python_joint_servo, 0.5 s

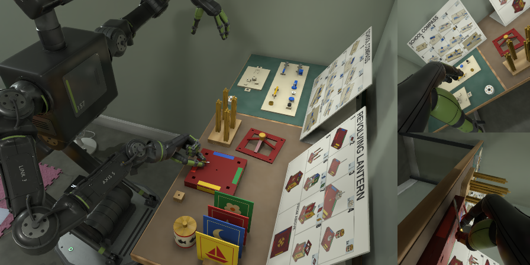R joints 58 42 -79 123 20 -37 -20, 470 1 822, 85 16 -50, -16 99 3, 0, tips 14 37 124, 16 59 126, 6 44 69, -10 41 62, -22 40 55. L joints 5 93 38 120 95 -94 32, 350 384 1057, 0 0 -100, -100 0 0, 96, tips 15 12 123, 21 -106 124, 4 -106 125, -13 -107 122, -28 -104 102. Torso joints 292. Base. Camera 747 -643 1540, -30 70 -65, 92 38 -2
right.servo_j([1.013, 0.730, -1.384, 2.155, 0.342, -0.650, -0.343])
right.gripper.move(0.000)
right.move_thumb(0.014, 0.037, 0.124)
right.move_index(0.016, 0.059, 0.126)
right.move_middle(0.006, 0.044, 0.069)
right.move_ring(-0.010, 0.041, 0.062)
right.move_little(-0.022, 0.040, 0.055)
left.servo_j([0.089, 1.619, 0.668, 2.098, 1.663, -1.645, 0.558])
left.gripper.move(0.096)
left.move_thumb(0.015, 0.012, 0.123)
left.move_index(0.021, -0.106, 0.124)
left.move_middle(0.004, -0.106, 0.125)
left.move_ring(-0.013, -0.107, 0.122)
left.move_little(-0.028, -0.104, 0.102)
torso.move(0.292)
base.move(0.000, 0.000, 0.000)

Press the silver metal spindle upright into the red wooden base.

right.servo_j([1.253, 0.694, -1.464, 2.106, 0.738, -0.739, -0.369])
right.move_thumb(0.015, 0.043, 0.123)
right.move_index(0.017, 0.053, 0.124)
right.move_middle(0.006, 0.043, 0.069)
right.move_little(-0.021, 0.040, 0.055)
left.servo_j([0.089, 1.618, 0.668, 2.098, 1.662, -1.645, 0.558])
